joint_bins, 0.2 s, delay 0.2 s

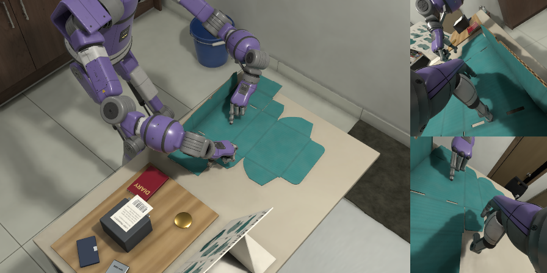R joints 75 25 -34 56 75 -70 -60, 623 -165 820, 3 6 -100, 42 90 7, 29, tips 16 16 107, 16 78 108, 6 44 75, -10 40 66. L joints 67 20 -35 76 68 -80 -59, 534 65 812, 2 0 -100, -7 100 0, 72, tips 16 13 123, 14 -103 124, 6 -43 74, -10 -40 66. Torso joints 424. Base. Camera 1220 -1008 2246, -39 49 -78, 80 60 -3

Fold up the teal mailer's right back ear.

131 119 125 110 126 133 116 78 128 128 128 128 128 128 128 128 128 128 128 128 128 128 128 128 128 128 128 150 128 128 128 129 128 128 128 128 128 128 128 128 128 128 128 128
